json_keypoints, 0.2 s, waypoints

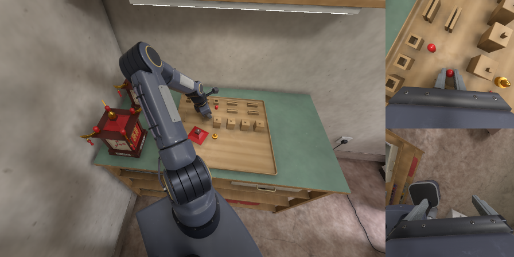R 342 -463 348, 0 0 -100, 0 -100 0, 110. L 360 536 23, 40 -10 -91, -24 -97 0, 18. Base. Head 62 55. Camera 5 64 723, 27 51 -82, 88 -47 0
{"right": {"points": [342.2, -463.2, 467.5, 341.9, -398.2, 347.5, 341.9, -528.2, 347.5]}, "left": {"points": [312.4, 548.5, 132.8, 355.3, 517.5, 23.4, 364.6, 554.6, 23.2]}, "base": [0.0, 0.0, 0.000], "head": [1.081, 0.959]}

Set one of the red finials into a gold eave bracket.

{"right": {"points": [342.3, -463.2, 467.5, 342.0, -398.2, 347.6, 342.0, -528.2, 347.5]}, "left": {"points": [312.0, 548.7, 144.9, 356.9, 526.4, 35.4, 361.8, 546.0, 35.3]}}
